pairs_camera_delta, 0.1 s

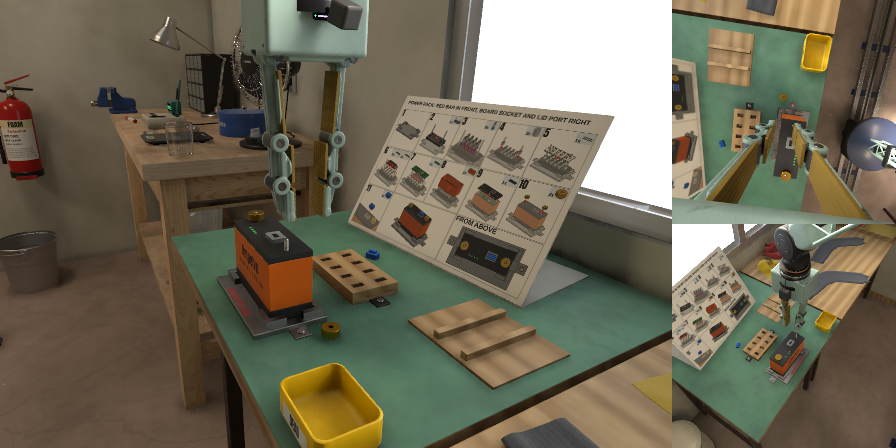R -39 -33 550, -2 94 34, -88 14 -46, 35. Camera 325, 2 -94 -34

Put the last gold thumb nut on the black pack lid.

position x=+9 y=+5 z=-10 rotation rx=+0.2 ry=-8.5 rz=-3.0
